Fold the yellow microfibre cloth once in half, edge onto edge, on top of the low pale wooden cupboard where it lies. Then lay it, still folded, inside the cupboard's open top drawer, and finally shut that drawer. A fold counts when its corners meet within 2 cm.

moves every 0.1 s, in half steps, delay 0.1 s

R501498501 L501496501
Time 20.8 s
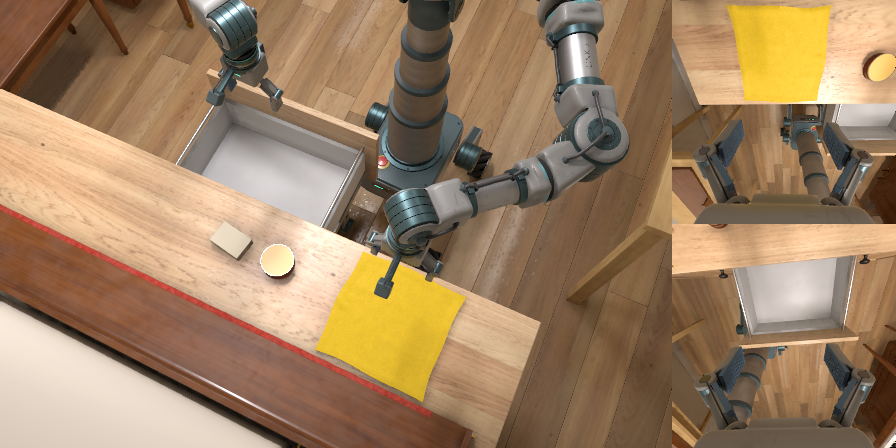C568 R445764426500600501412500547096e401718492 L515765339500600501412500548096e589719371

B496504500
B486512501
B476521502
B473525503
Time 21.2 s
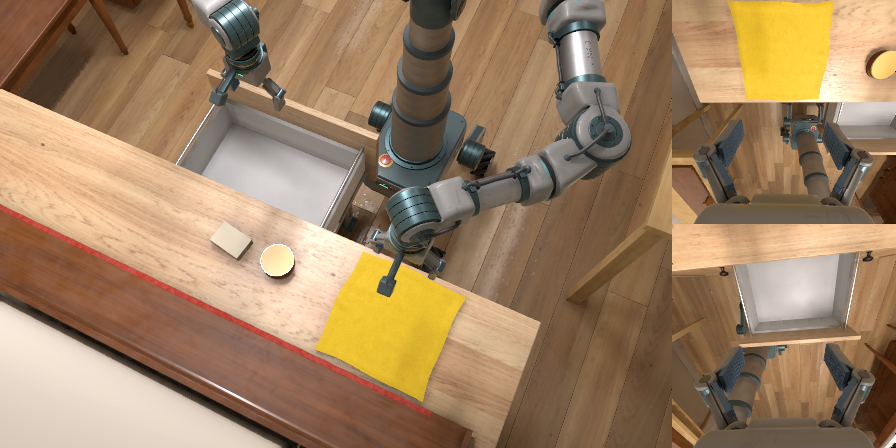C568 R450765429501600501412501547096e408718494 L520765341501600501412501548096e597719374

B477522502
L510502496 B487513501
B499508501
B510513503
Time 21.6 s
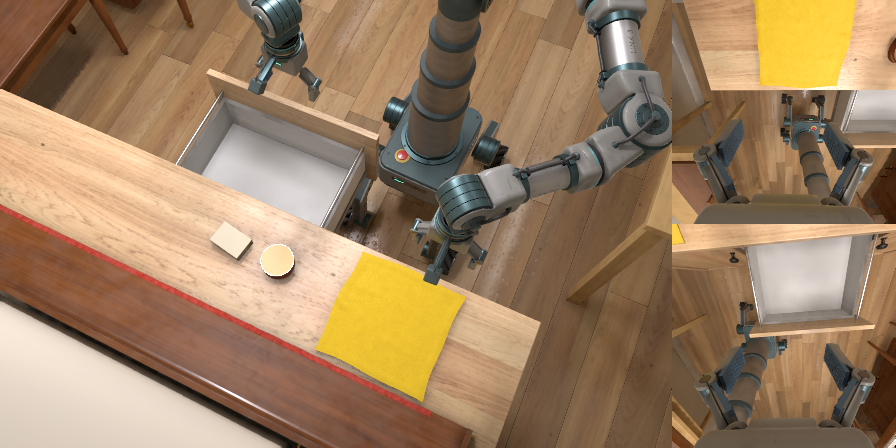C568 R464763430499600501411499546096e417718495 L535765343499600501412499547096e606719376

B518525504
B525538505
R517492495 B529547507
B531551508
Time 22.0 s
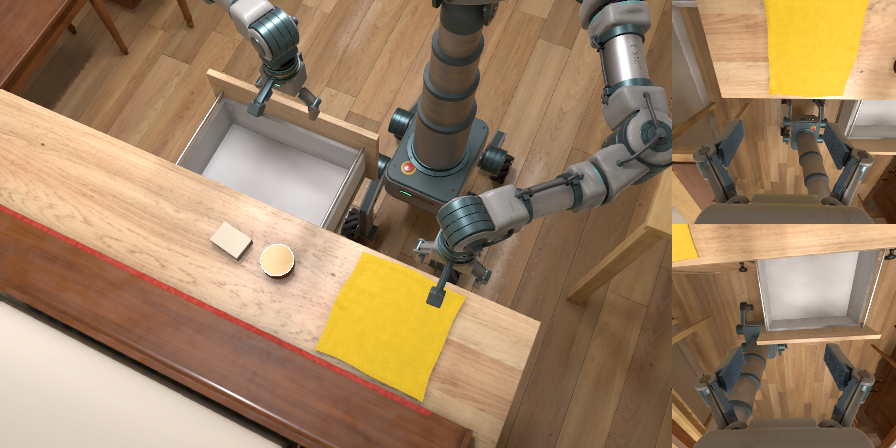C568 R468764415501600500411501545096e425718477 L540765329501600500411501546096e616719361

L522502491 B530549508
B527542506
B522532505
B514519504
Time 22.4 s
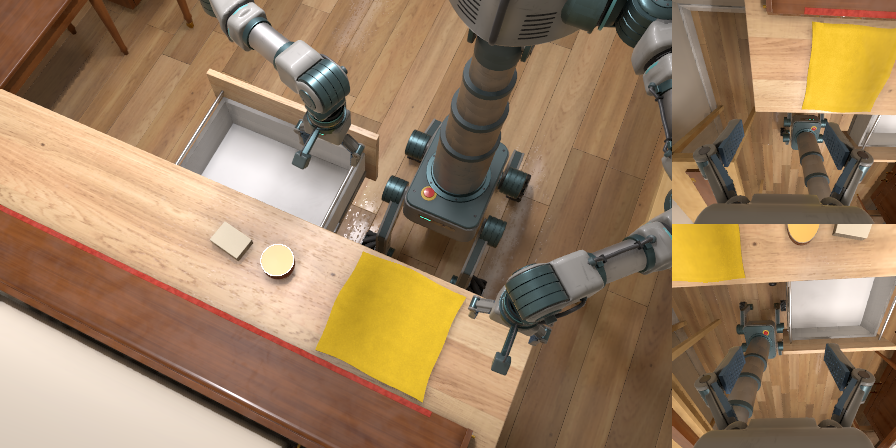C568 R486763391499600502410499543096e437718456 L560766306499600501410498544096e630719344

B506507502
hold
hold
hold
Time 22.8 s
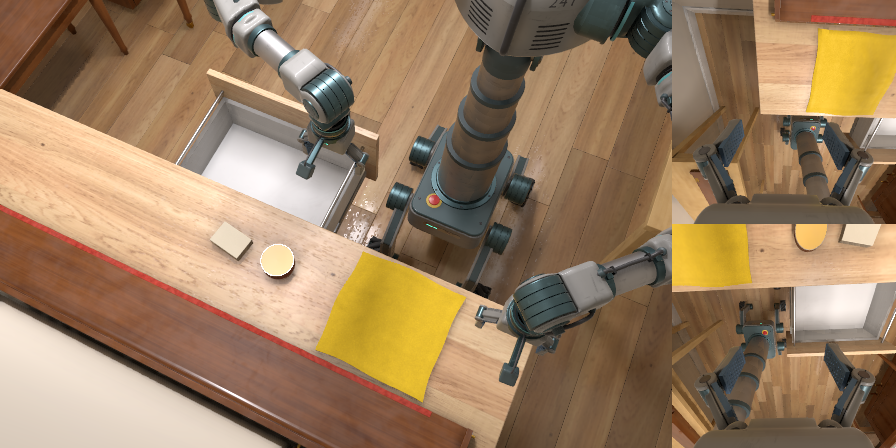C568 R484764391501600501410500543096e437718456 L558765307500600500410500544096e630719342

hold
hold
hold
hold
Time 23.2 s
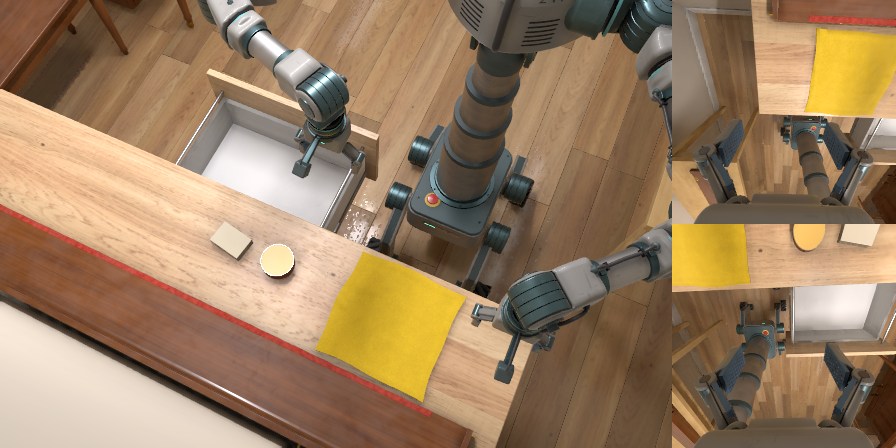C568 R485764390500600501409500542096e438718454 L559765306500600501410500544096e632719342

hold
hold
R519494476488500505460 L486492539488500505460 B500500500
R539492448478500511460 L473488573478500511460
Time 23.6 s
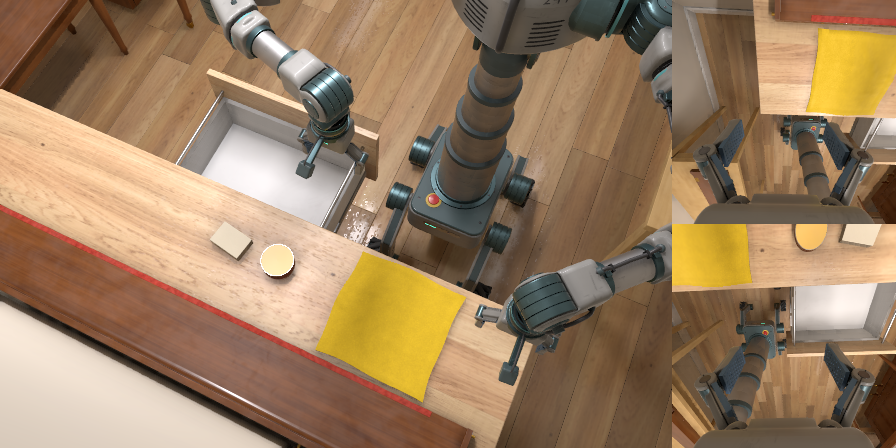C568 R487764388499600498409500543096e438718452 L558765308499600497410500544093e633719342

R551488437472502514460 L474486586472500514460
R553488436471502515464 L475486585472500514470
R550488436472500514500 L472486587475500514500
R549490434471500512500 L471488586475500514500
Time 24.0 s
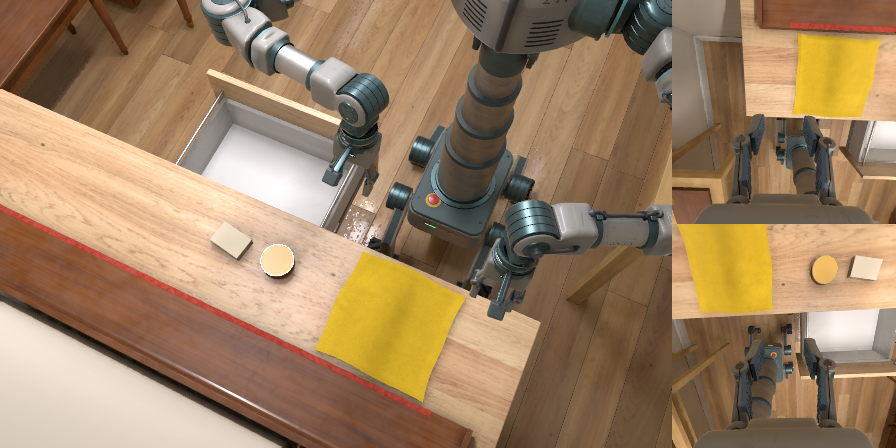C568 R497762374489597478410499543051e444718438 L552762327489596476410500544050e638721342

R547488435471500512500 L470488584474500512500
R545488442472500514500 L471486580475502511500
R528492465481500509500 L483490551485502507500e482496497
R511494488
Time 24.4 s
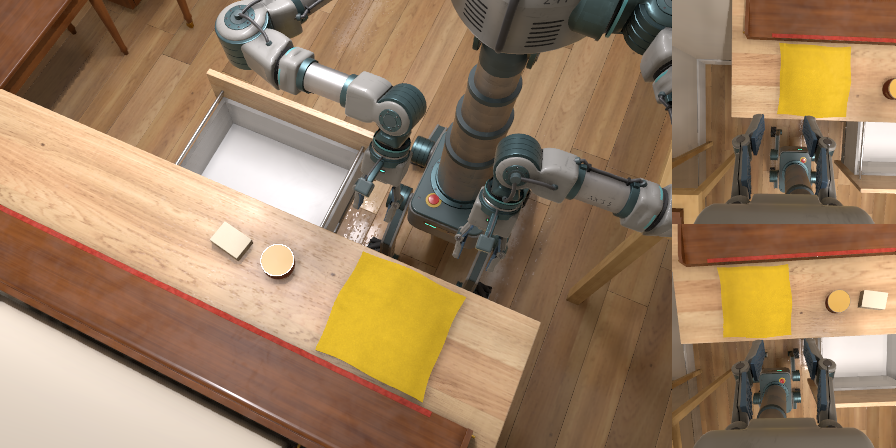C568 R506760362481590462410500544051e450718428 L547760342481590460410500544050e634721342

R503496500
L500498503
R501498502
hold
L501496504
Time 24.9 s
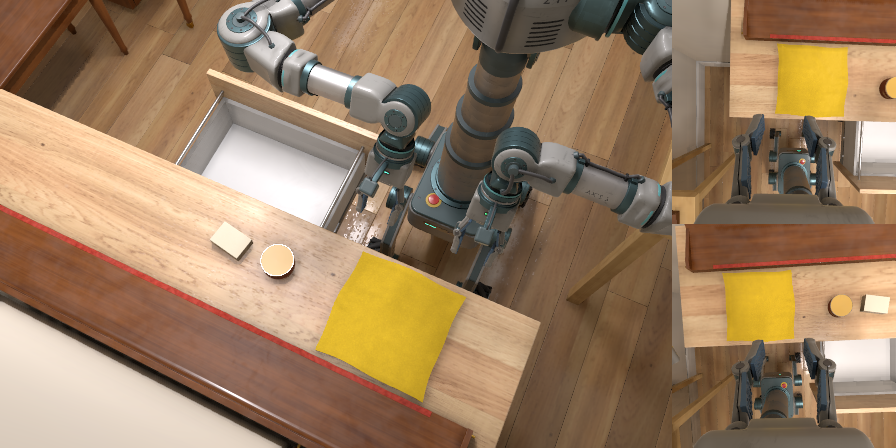C568 R506760362481590461410500543051e450718428 L547760342481590461410500544050e634720342

R501496504 L501494504
hold
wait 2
R501500502 L501500502
R501508502e500510497 L501508502e496528501
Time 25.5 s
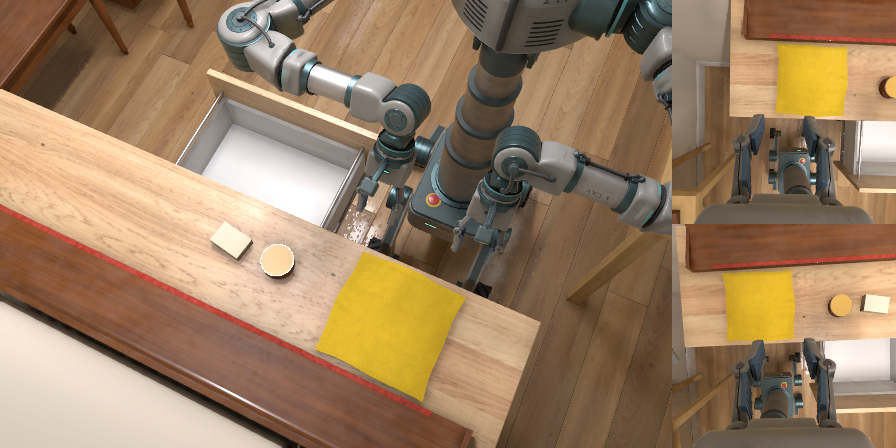C568 R506760362481590461410500543051e450718428 L547760342481590461410500544050e634720342

R501518502e500522497 L501520502e494552502
R500530503e500534497 L500532503e493564501
R501538502e500544497 L498538501e493568501
R500550503e500552497 L500550503e494576502
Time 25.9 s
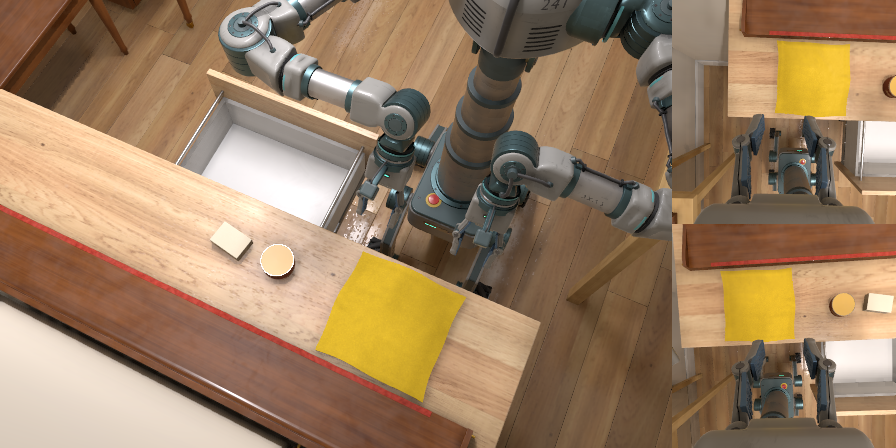C568 R506766362481590461410500543051e450725427 L547766342481590461410500544050e633733342

R501550502e500550497 L501550502e497572503
R501546502e499546496 L501544502e496562501
R501542502500500500500e499546496 L503542503e494560500
R500542503e499548496 L500542503e494562500
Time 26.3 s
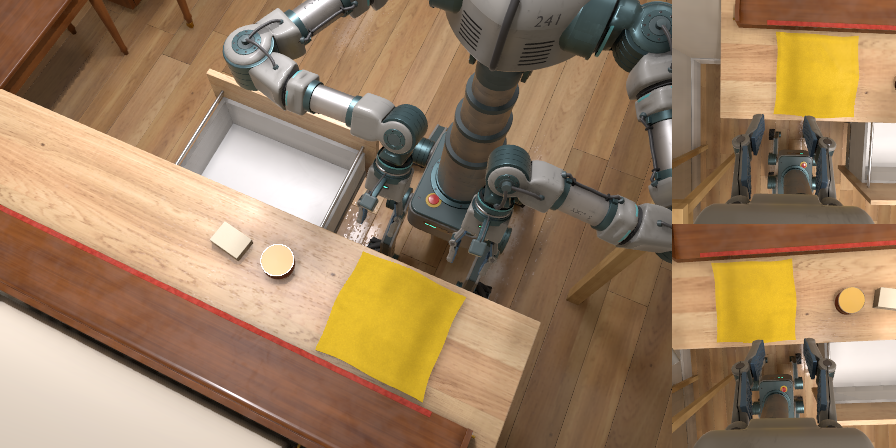C568 R506777362481590461410500543051e450735427 L547777342481590461410500544050e632748342

R500538503e499546496 L500538503e493558498
R501540502e498548494 L501540502502500499500e493560498
R501542502e499550493 L501544502e493562498
R501540502e499548493 L500542503e493560498
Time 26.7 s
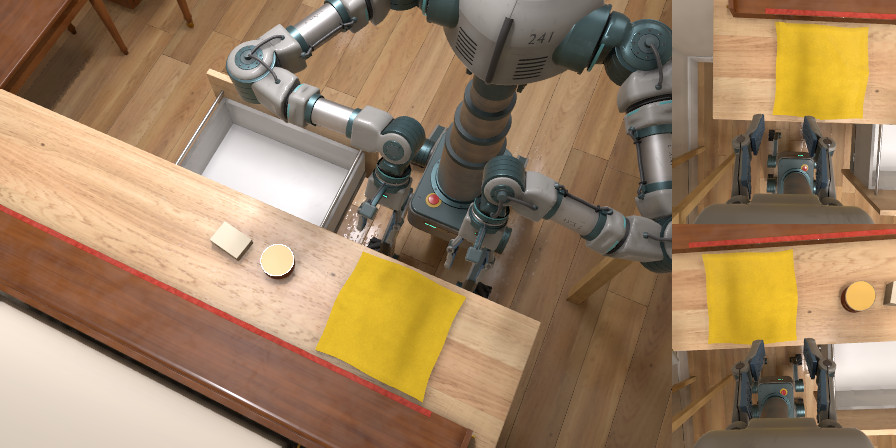C568 R506787362481590461410500543051e449745426 L547787342481590462410500544050e631761342

R500540503e498546494 L500540503e493558498
R500538503e498546494 L500538503e493558498
R501540502e499548493 L501538502e493558498
R501538502502500499500e498546491 L501536502e493556498
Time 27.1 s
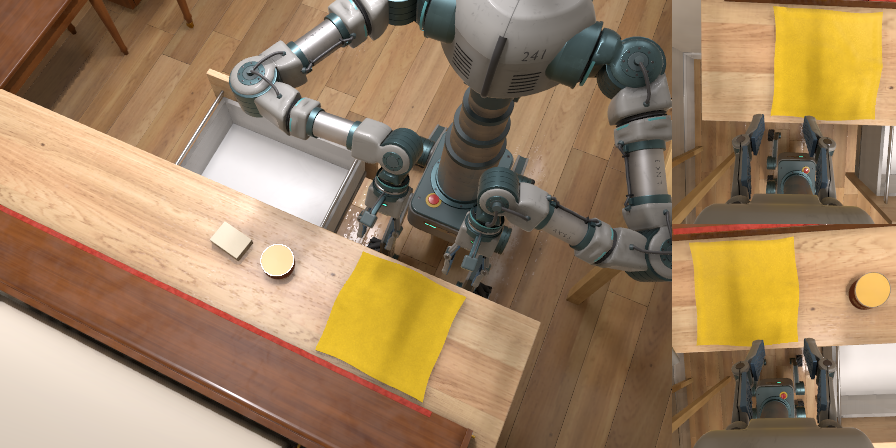C568 R506796362481590461410500543051e448755425 L547796342481590462410500544050e630773342

R501538502e498546491 L501538502e493558498
R501534502e498544491 L501536502e490560498
R501534502e496544490 L500536503e489562499
R500530503498500501500e496542490 L500530503e487560498
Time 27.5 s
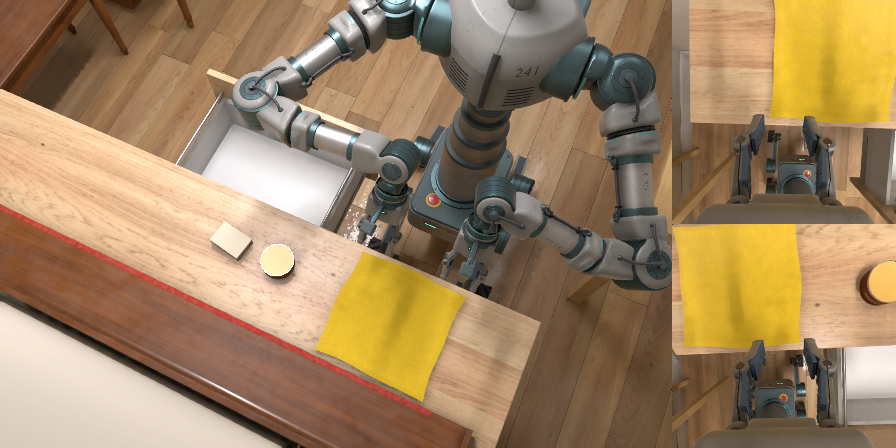C568 R506805362482590461410500543051e448765423 L547805342481590462410500544050e628786341

R500520503e496536490 L500520503498500501500e486552496
R501506502e499520493 Le489534499
hold
hold
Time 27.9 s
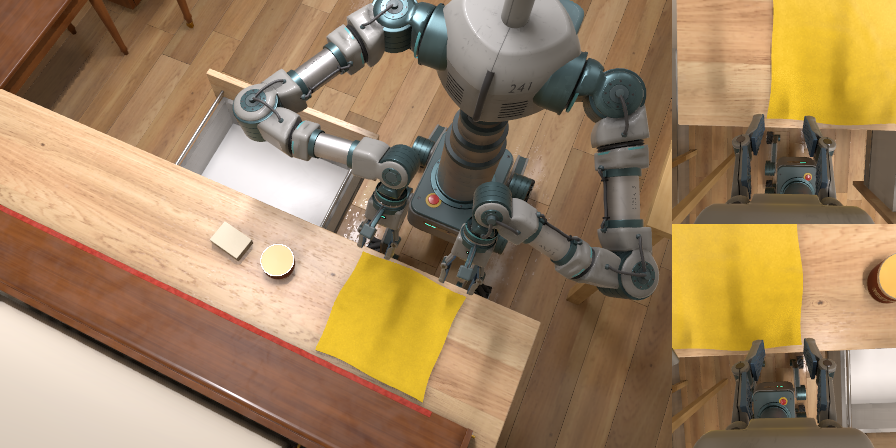C568 R506809362481590461410500543051e447769422 L547809342481590461410500544050e626794341

hold
hold
hold
R500512503485502507500 L502512499484500506500e516500500
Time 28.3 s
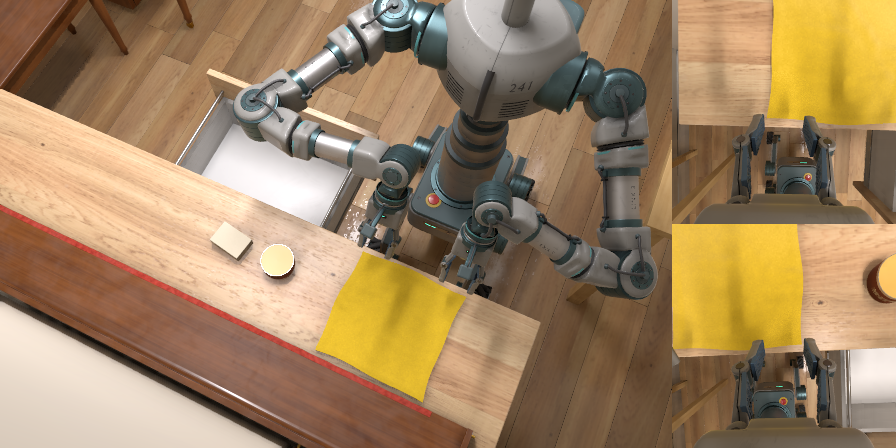C568 R506809362481590461410500543051e447769422 L547809342481590461410500544050e626794341

R500526503472502514500 L500524497471500512500e530498501
R500532503468500517500 L500530497468500515500e534506505
R500530503468500517500 L500528497468500517500
R500530503468500517500 L502526499468500517500
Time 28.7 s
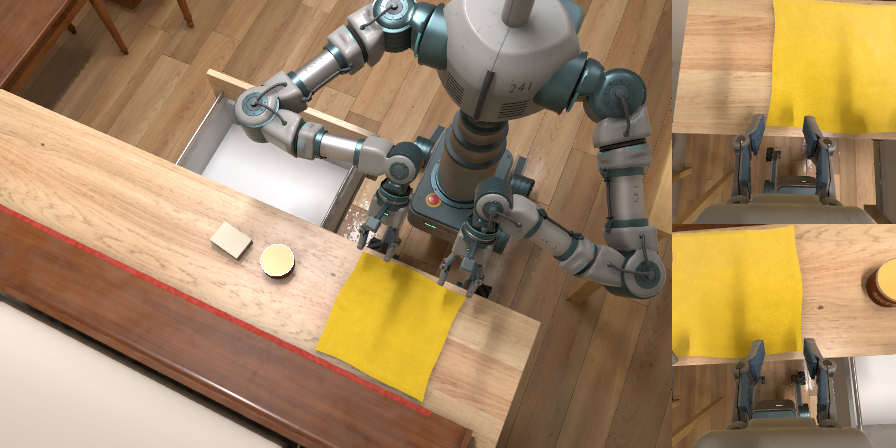C568 R506814362473579445410500544051e447775423 L547814341474579444410501543050e632795342

R500526503468500517500e503518497 L501524502468502515500
R501524504472500514500e505504493 L501524502474502512500
R503522503479500510500e505492488 L501524502479500510500
R505524503484500509500e513470473 L503524503484500509500e514528517
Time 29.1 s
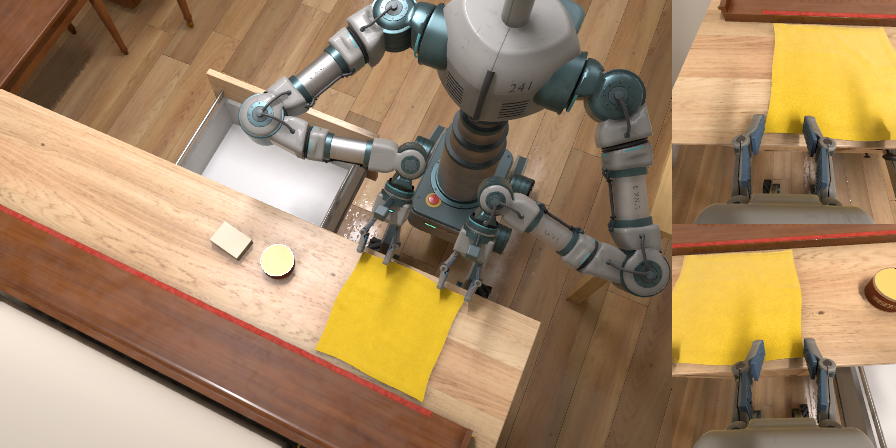C568 R505821362465562429410500544051e449776421 L547820341466562429410501544050e636800345

R505524503485500507500e528428452 L503524503485500507500e514528517
R501514502491500505500e524432461 L503514503491500505500e509516511
R498508501498500501500e511470485
hold
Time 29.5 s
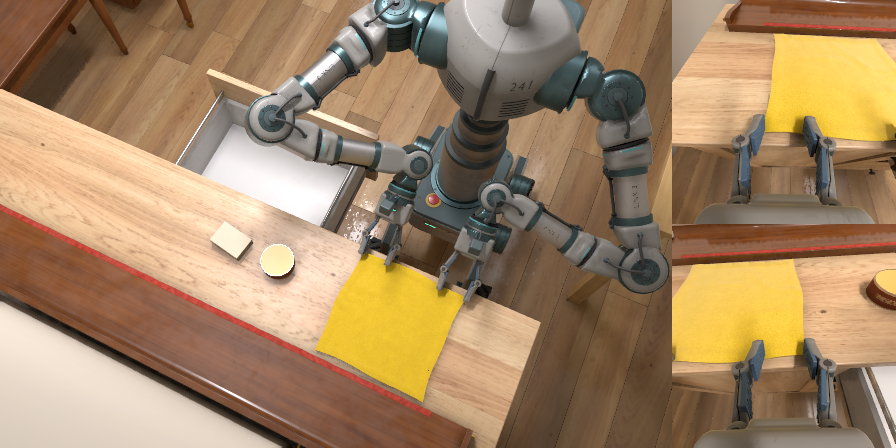C568 R506824363462552423410500544051e453765414 L547822341463553423410499543050e638804347

hold
R500506500504500499490 L498508501502500496490
R502504499504500499490 L498504501502500496490
R502504499504500499490 L498504501502500496490
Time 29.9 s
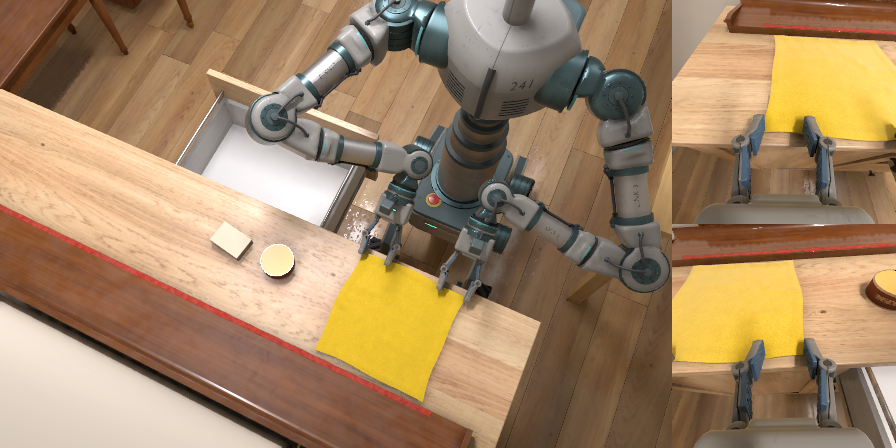C568 R506824363463552424410500544046e453765414 L546822341463552423410499543046e637804347

R500504500504500499490 L502504499502500496490
R498504501503500500490 L503504497502500496490
R497506503503500500490 L503506497502500496490
R497506503503502500490 L503506497502498496490
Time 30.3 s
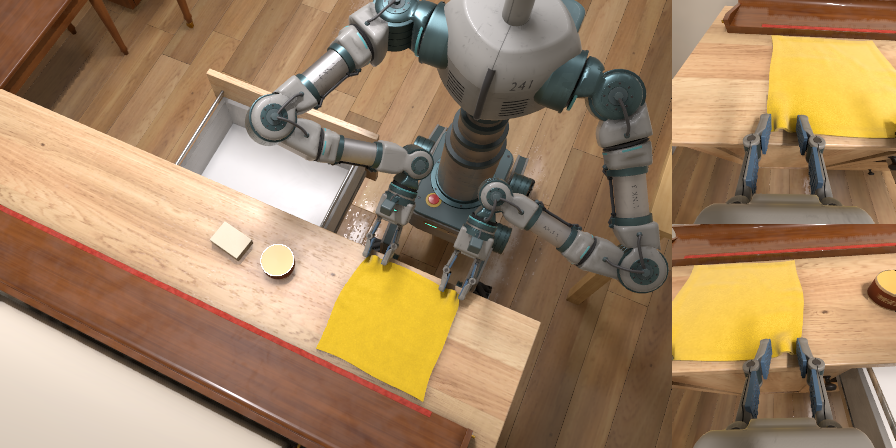C568 R506824363463553423410500543030e453765414 L546822342462552424410499544030e637804347

R498506501503502500490 L505506496502498496490
R498506501504500499490 L505506496502498496490
R498506501504500499491 L505506496502498496491
R497506503503502500493 L507506496502498496492
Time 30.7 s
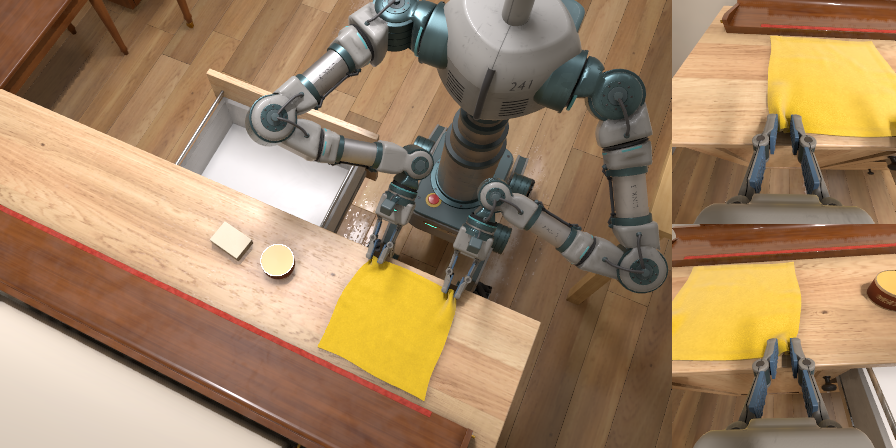C568 R506824363463553423410500543013e453765414 L546822342462553424410499544014e637804347

L507506496502500496495
hold
hold
hold
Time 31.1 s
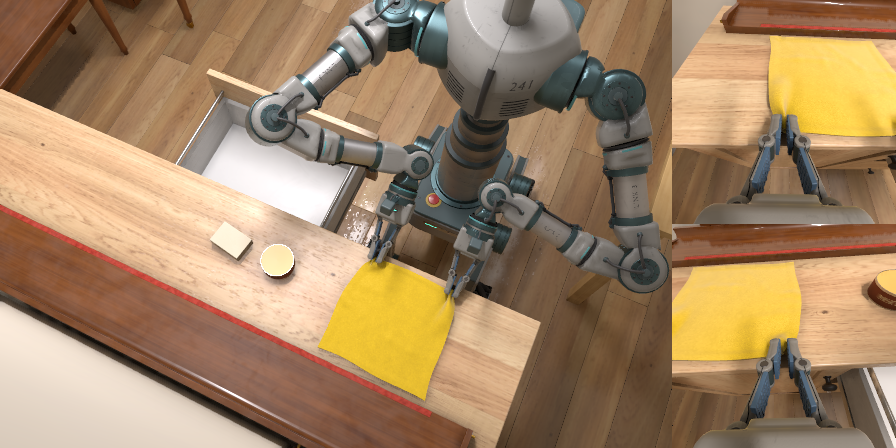C568 R506824363463553423410501544008e453765414 L546822342462553424411499545006e637804347

R491480489516500494500 L500480484513496491500
R483456477529500488500 L494456471527496485500
R481442469534502484495 L487442466532498483500
R482442470534502484500 L484442466532500483500
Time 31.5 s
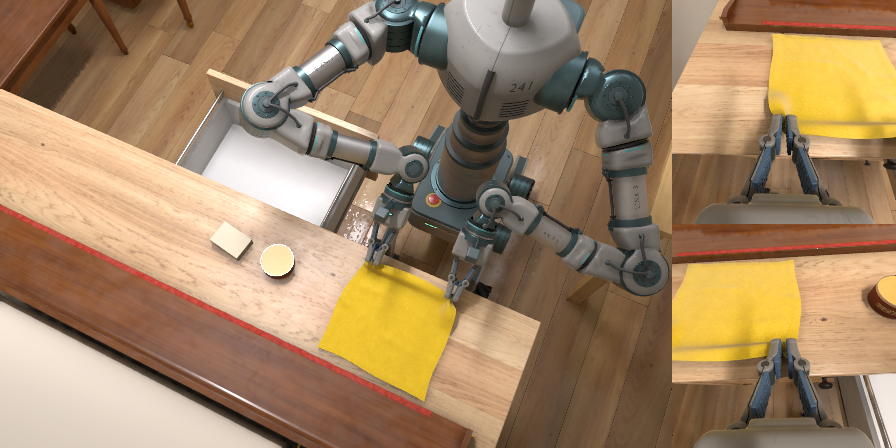C568 R504817358467567433410500544005e450756418 L544815337468567433410500543005e633798343

R481448466534500484500 L481448463531500484500
R476454457532500483500 L481456456531498484490
R472462450532500483500 L478464447531498484500e463450479
R471468448532500483500 L476470444532500483500e465436478
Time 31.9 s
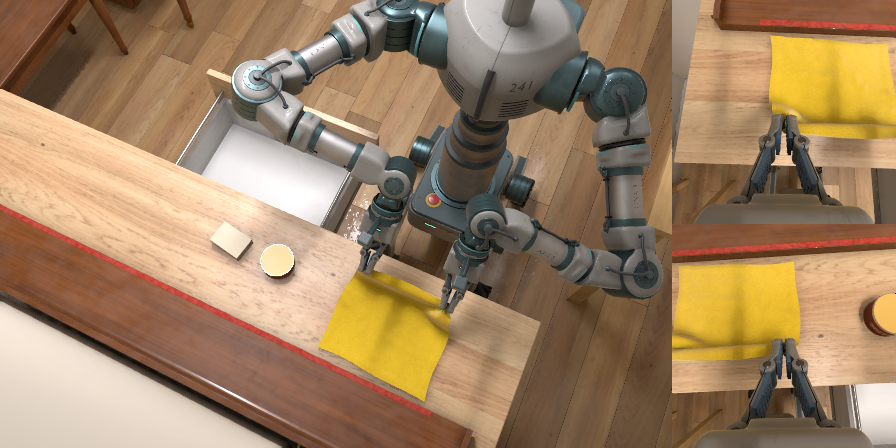C568 R499808349476584451410500544003e449747421 L539806327477584451410500543004e625789339

R471474445535500483500 L476476442534500484500e459442483
R470480444532498483500 L476482439532498485500
R469494440531498484500 L474494433529498485500
R466506437531500484500 L470506428527500485500
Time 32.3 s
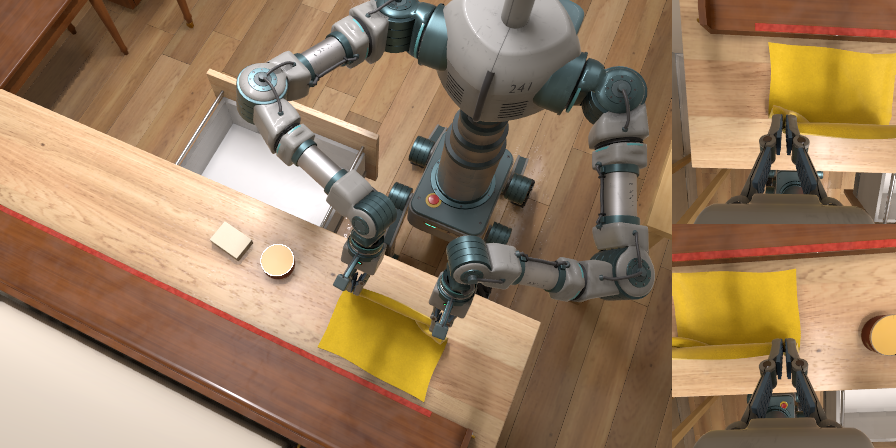C568 R493805335487596474410500544003e454747415 L533803314488596474410500543004e615779337

R466518437531500484500 L469518427527500485500
R467526441528500486500 L472526431527500485500
R475528453521500490500 L480526446519500489500
R481524466513500494500 L487522461509500492500
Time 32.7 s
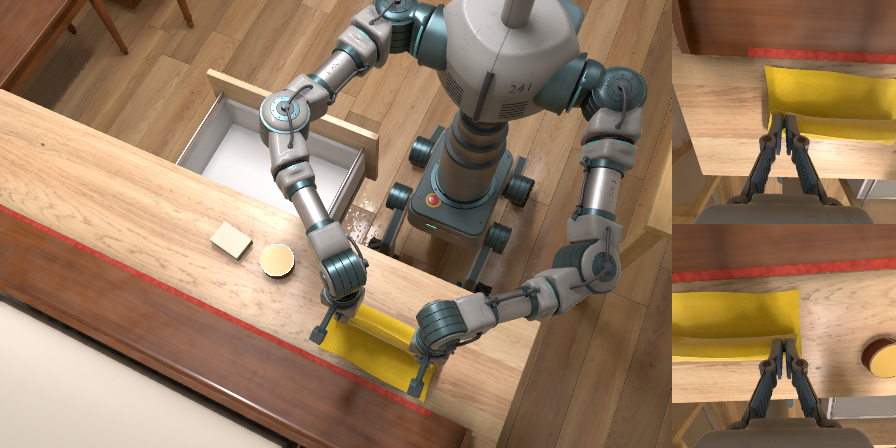C568 R486810322497600494410500544003e466753403 L526809300497600495410499544004e597773339

R485524476509500495500 L492524470506500495500
R487526482507500496500 L495524473505500496500
R492518491 L501516483
L505506493
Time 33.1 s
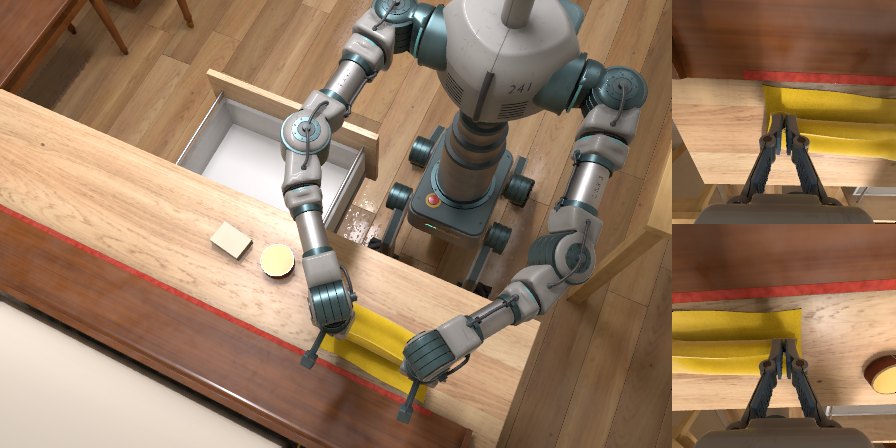C568 R484816317500600500410500544003e473757397 L523814295499600501410499544004e589771342

R500498506
hold
hold
R498498504502500499540 L508500501500498497540
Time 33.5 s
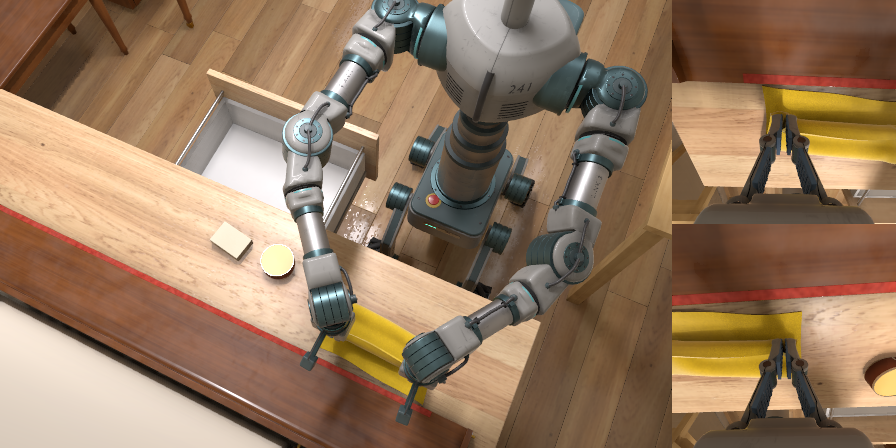C568 R484816317499600499410500544003e473757397 L523814295499600500410499544004e589771342

R498498504502500499540 L508498501500498497540
R500498506500498500540 L507496502499500498540
R504498505500498500534 L503498503499502498534
hold
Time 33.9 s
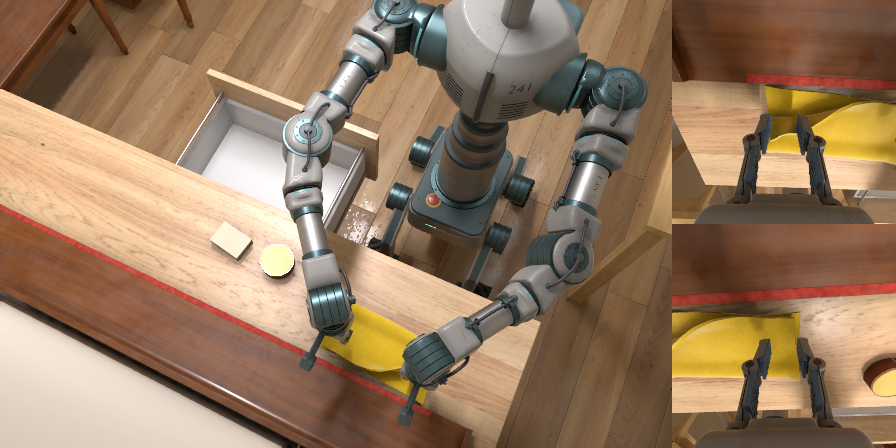C568 R483816317499600500410499544050e473757397 L524814294500600500410500544050e588771342

hold
R503494503 L503494503
R501482504 L503482503
R497466503497500500500 L504468502497500503500
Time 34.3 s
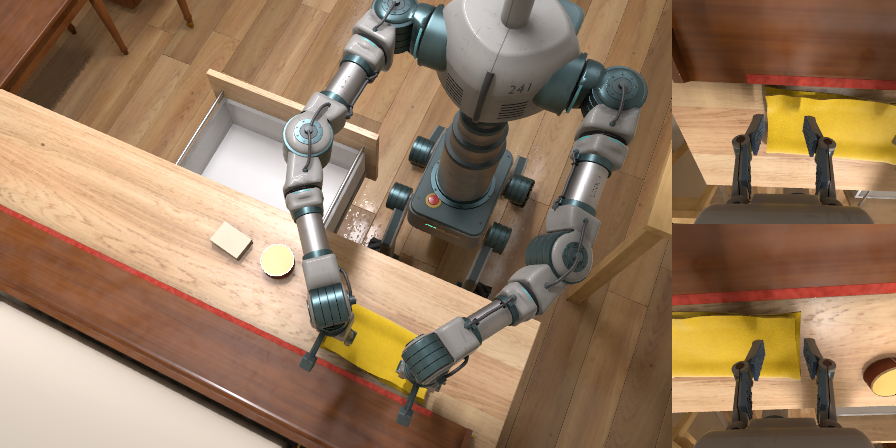C568 R483814317499600500410499544051e473756397 L524813294501600500410501544050e588770342

R483454496490500504500 L511454491490500506500
R474448491484500509500 L514448480482500507500
R480464496487500506500 L511464485487500506500
R493486501494500502500
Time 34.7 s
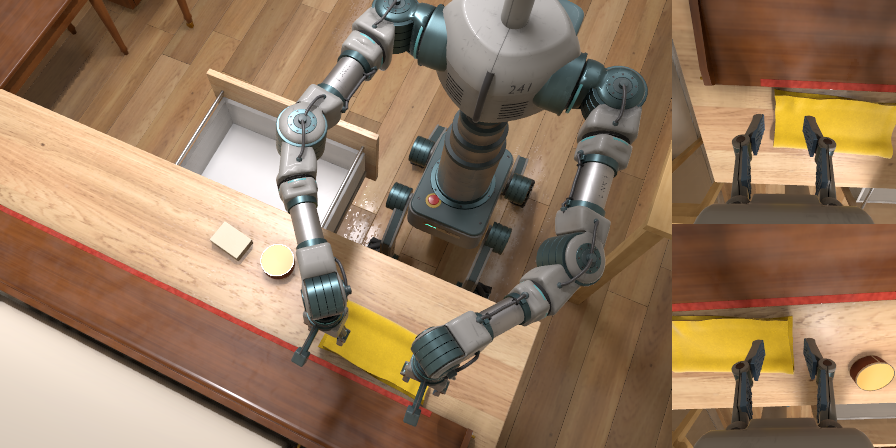C568 R479806315496600491410500544051e470752400 L526804291496599491410501544050e593768340

hold
hold
R510522499500504500500 L495522504500502500500
R516548497500506500500 L491548505500506500500
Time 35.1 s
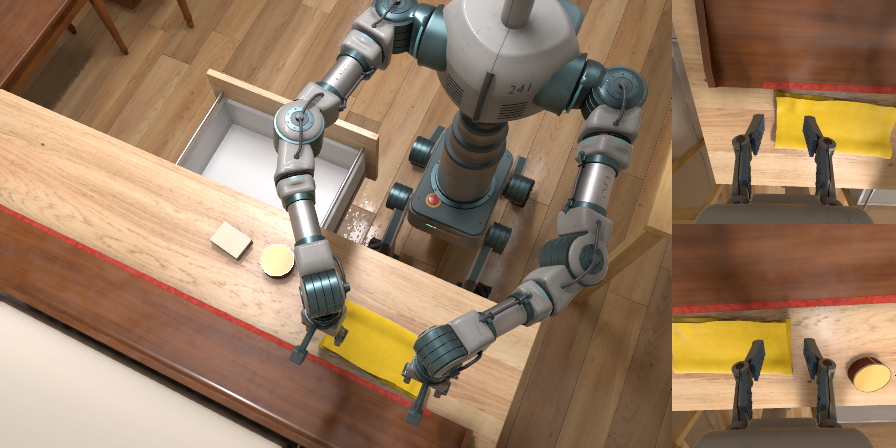C568 R480807315495599491411500545051e470752400 L525806291496599490410500544050e593769340

R518560493500506500500 L490560504500508500500e482522507
R516552494500506500500 L491552502500506500500e485516507
R513540500500504500500 L495538507
R507530502 L498528507
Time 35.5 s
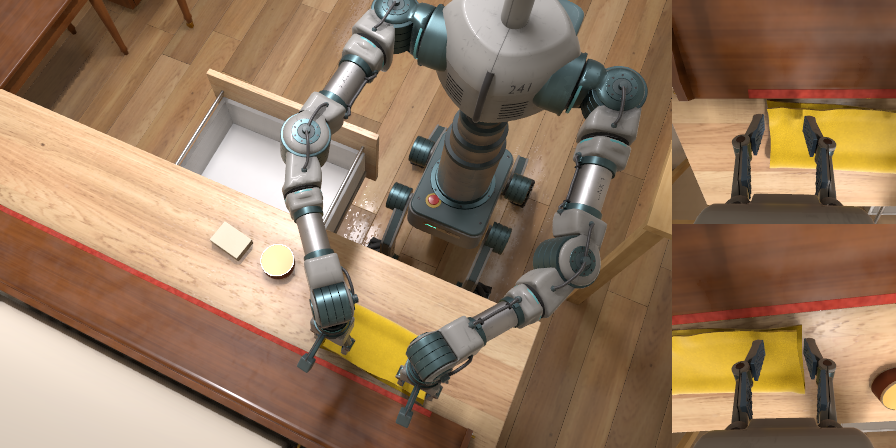C568 R483820313495600492412500548051e473759397 L523818291496600491412501548050e592774341

R504522502 L500524503
R503522503 L503524503
R501514504 L503512503
hold
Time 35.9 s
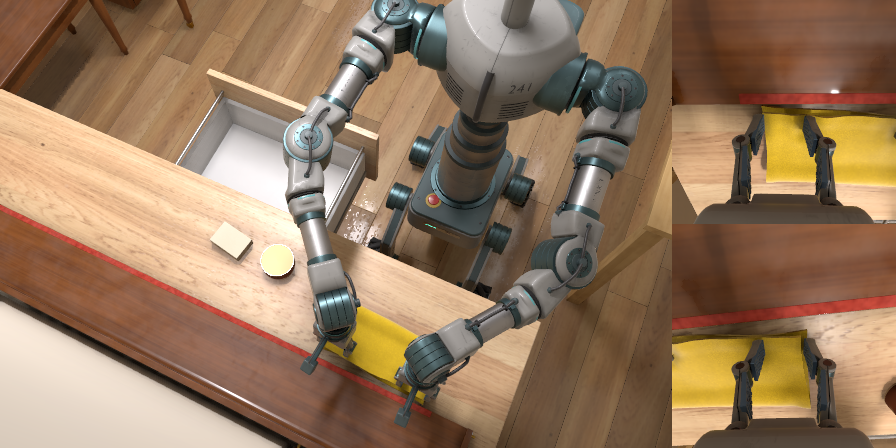C568 R483824313495600491412500548051e473761397 L523823291495599491412500548050e592776341

hold
R500502503
hold
L503504503
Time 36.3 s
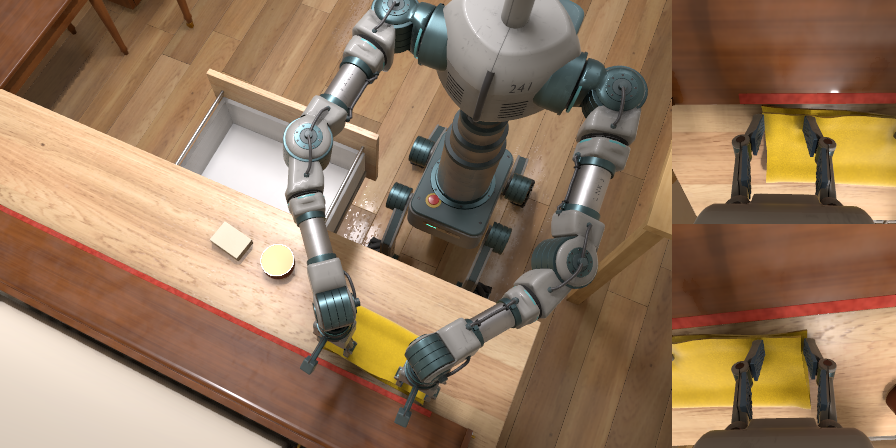C568 R483824313495600491412500548051e473761397 L523823291495599491412500548050e592776341

L503508503
hold
L503506503
hold
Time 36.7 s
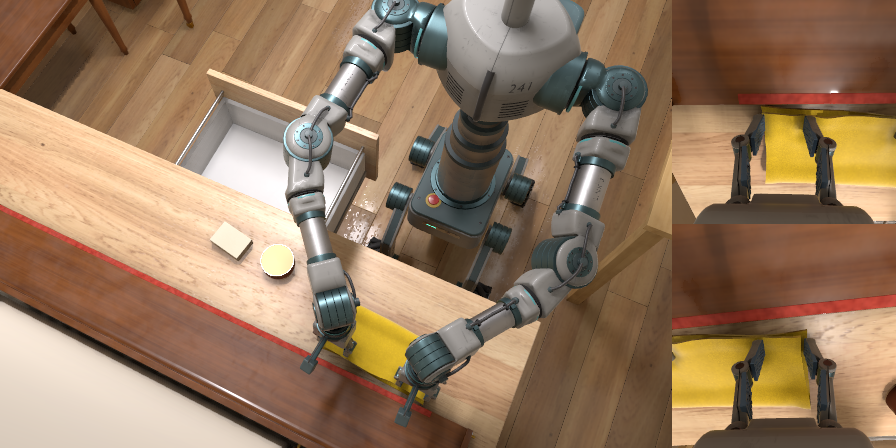C568 R483824313496600491413500548051e473761397 L523823291495599491412500548051e592776341

hold
R504502502500500500490 L500504503502500499490
R507502499500500500490 L497502505502500499490
R506502500501500502490 L497502505499500498490
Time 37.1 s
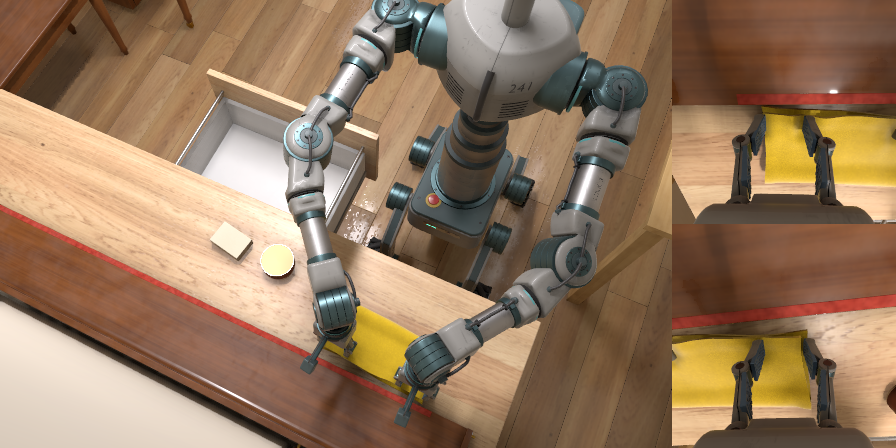C568 R484824313496599491413501549044e473761397 L522823292495600492412499548042e591776342

R501502502501500502490 L503504503499500498490
R500504503501500502490 L504504502500500497490
R497504505501500502490 L506506500500500497490
R495504504501500502490 L506506500500500497490
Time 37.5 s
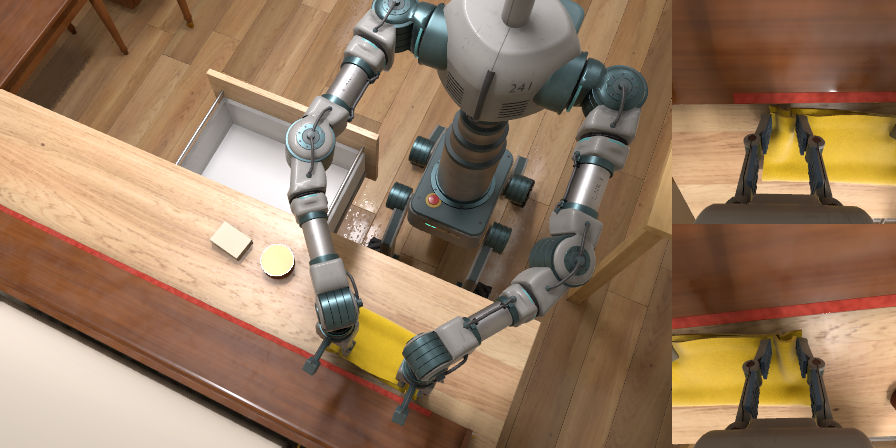C568 R485824313496599491413501548027e474761397 L521822292494599491413499549026e591776342

R494506505501500502490 L509506498500500497490
R495506504501500502490 L509506498499500498490
R494506505503502503490 L509506498499498498491
R494504505503502503492 L510506496500498497492
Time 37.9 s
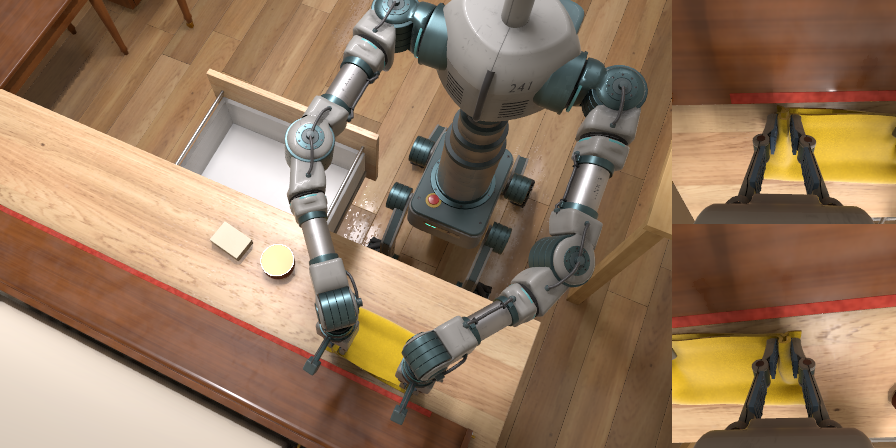C568 R485824312497599490413502549012e474761397 L521822292494599491413498549012e591776342

R491504505503500503494 L512506495499498496494
R490506506503500503495 L512506495499500496494
L515506495499500496495
R491500508 L514502498499498496495
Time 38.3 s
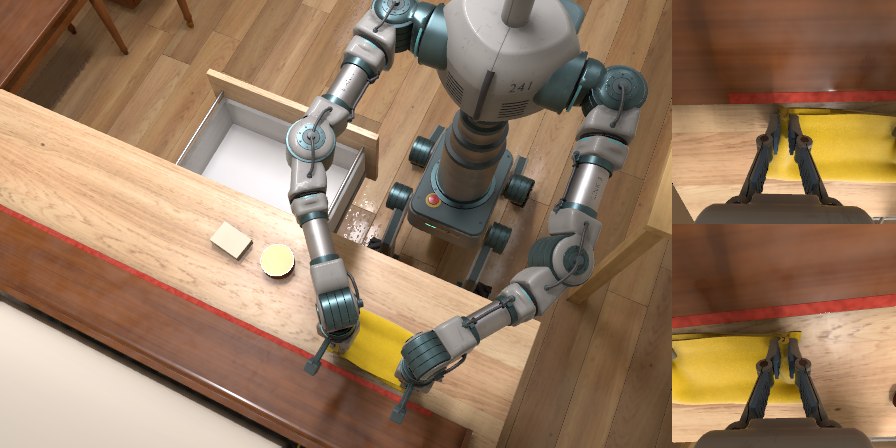C568 R485824312497599490413502548009e474761397 L520822293494599492413499549009e590776342

R499476517 L518478508499498496495
R505448527 L523448520
R510428536 L523428530
R512424545 L523426539
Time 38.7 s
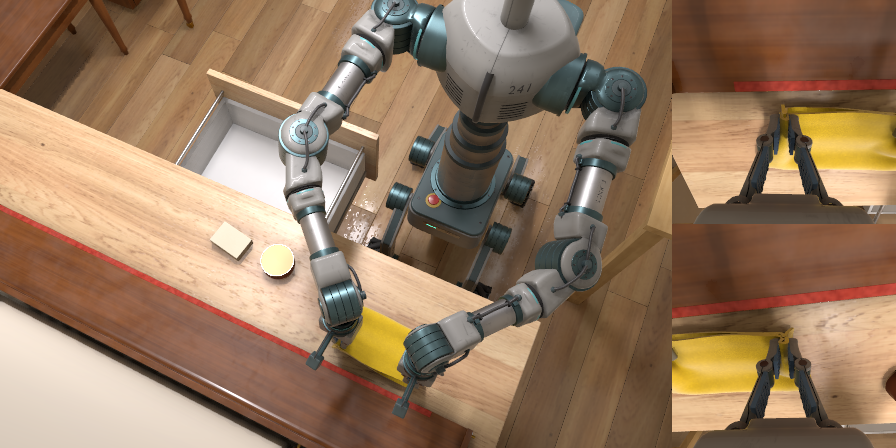C568 R487815316496599491413501549008e470756400 L522814297494599491413499549009e595774340

R510428557e468456530 L520430551
R508430570 L518432567e525480492
R507434581 L517436578e528466489
R508438588 L517438583502500499500e529448488
